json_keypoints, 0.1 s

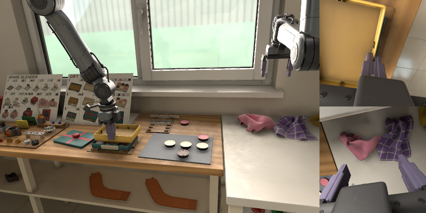R 361 -262 274, 17 0 -98, 0 -100 0, 94. L 74 424 69, 0 0 -100, -100 1 0, 2. Base. Camera -700 4 488, 91 24 -33, 23 -97 -6
{"right": {"points": [340.2, -261.8, 392.1, 361.0, -205.1, 273.8, 361.4, -319.1, 274.1]}, "left": {"points": [74.0, 424.1, 188.9, 63.0, 424.2, 68.9, 85.3, 424.0, 68.9]}, "base": [0.0, 0.0, 0.000]}

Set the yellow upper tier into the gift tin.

{"right": {"points": [340.4, -262.0, 392.2, 361.1, -205.3, 273.8, 361.5, -319.3, 274.2]}, "left": {"points": [64.7, 437.3, 184.6, 55.1, 437.4, 64.6, 75.1, 437.2, 64.7]}, "base": [-0.1, 0.1, 0.000]}
